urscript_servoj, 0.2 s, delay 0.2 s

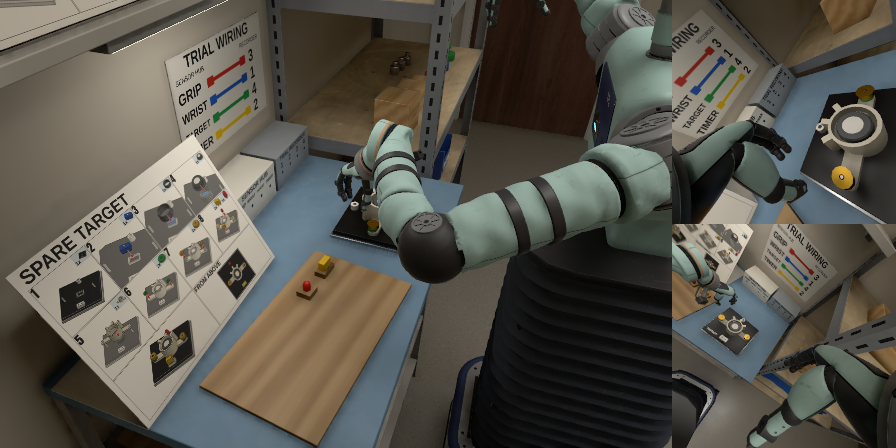R joints 119 83 -54 132 -104 134 -135, 267 -183 434, -34 7 -94, 92 -19 -34, 81, tips 13 -10 103, 18 89 104, 3 90 105. L joints 66 46 -64 106 67 -74 67, 514 60 109, 1 -1 -100, -86 51 -1, 37, tips 13 -14 104, 20 -64 105, 5 -64 105. Torso joints 256. Base. Camera 274 894 712, 26 -75 -61, -95 -32 0
servoj([2.0828, 1.4501, -0.9413, 2.3026, -1.8149, 2.3329, -2.3589]) # right
rq_move(0) # right
set_thumb([0.013, -0.010, 0.103]) # right
set_index([0.018, 0.089, 0.104]) # right
set_middle([0.003, 0.090, 0.105]) # right
servoj([1.1524, 0.7973, -1.1088, 1.8496, 1.1725, -1.2860, 1.1662]) # left
rq_move(137) # left
set_thumb([0.013, -0.014, 0.104]) # left
set_index([0.020, -0.064, 0.105]) # left
set_middle([0.005, -0.064, 0.105]) # left
set_torso([0.256])
set_base([0.000, 0.000, 0.0000])

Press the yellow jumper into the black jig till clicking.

servoj([2.0834, 1.4496, -0.9421, 2.3025, -1.8159, 2.3337, -2.3595]) # right
set_middle([0.003, 0.089, 0.105]) # right
servoj([1.0794, 0.9436, -1.0641, 1.8710, 1.1367, -1.3370, 1.3521]) # left
rq_move(138) # left
set_base([0.000, 0.000, 0.0001])
